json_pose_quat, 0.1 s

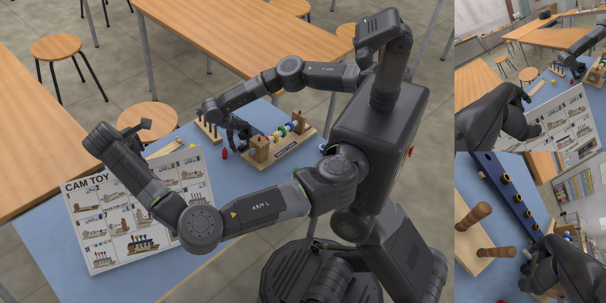R 474 -108 760, -36 14 -92, -21 -98 -7, 39, tips 15 9 124, 15 84 126, 6 43 74, -10 40 66, -22 39 59. L 536 332 1051, -22 -26 -94, -77 64 0, 32, tips 14 -14 125, 15 -80 125, 7 -43 74, -10 -40 66, -21 -39 59. Base. Camera -96 866 1878, 38 -59 -72, -84 -54 0
{"right": {"position": [0.474, -0.108, 0.760], "rotation": [0.055, -0.976, 0.095, 0.189], "gripper": 0.039, "thumb": [0.015, 0.009, 0.124], "index": [0.015, 0.084, 0.126], "middle": [0.006, 0.043, 0.074], "ring": [-0.010, 0.040, 0.066], "little": [-0.022, 0.039, 0.059]}, "left": {"position": [0.536, 0.332, 1.051], "rotation": [0.157, 0.416, -0.893, 0.073], "gripper": 0.032, "thumb": [0.014, -0.014, 0.125], "index": [0.015, -0.080, 0.125], "middle": [0.007, -0.043, 0.074], "ring": [-0.010, -0.040, 0.066], "little": [-0.021, -0.039, 0.059]}, "base": [0.000, 0.000, 0.000]}

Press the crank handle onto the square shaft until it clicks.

{"right": {"position": [0.473, -0.108, 0.756], "rotation": [0.055, -0.976, 0.096, 0.189], "gripper": 0.040, "thumb": [0.015, 0.010, 0.125], "index": [0.015, 0.085, 0.125], "ring": [-0.010, 0.041, 0.066], "little": [-0.021, 0.039, 0.059]}, "left": {"rotation": [0.156, 0.416, -0.893, 0.073], "thumb": [0.015, -0.014, 0.125], "index": [0.015, -0.079, 0.126]}}
